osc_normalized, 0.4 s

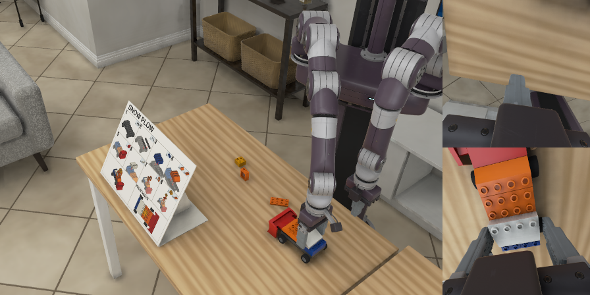R 515 35 65, 0 0 -100, -93 38 0, 75. L 368 128 91, 0 0 -100, -37 -93 0, 0. Base. Camera 1451 225 1159, -68 -37 -63, -49 87 1

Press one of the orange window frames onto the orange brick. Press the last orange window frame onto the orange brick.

[-0.009, -0.037, 0.152, 0.000, 0.000, 0.000, -0.60, 0.010, -0.023, 0.005, -0.001, 0.002, -0.011, 0.27, 0.000, 0.000, 0.000]
